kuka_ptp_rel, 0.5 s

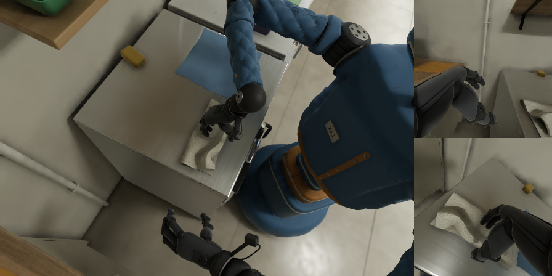R joints 111 40 -98 118 80 -95 123, 491 -162 902, -20 23 -95, 68 -66 -30, 62, tips 17 8 124, 27 86 125, 6 86 124, -16 86 121. L joints 77 35 -64 85 -90 37 -153, 662 50 937, -7 -72 -69, -93 31 -22, 73, tips 17 -2 124, 28 -91 125, 6 -91 125, -17 -92 121. Torso joints 251. Camera 694 107 1618, -21 -34 -92, -94 32 9

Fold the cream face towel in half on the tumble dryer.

R: PTP_REL {A1 -2.00, A2 -4.04, A3 0.04, A4 2.49, A5 -0.69, A6 -0.92, A7 7.09}
R: GRIP(62.0)
L: PTP_REL {A1 0.03, A2 0.00, A3 0.07, A4 -0.09, A5 0.12, A6 0.10, A7 -0.12}
L: GRIP(73.1)
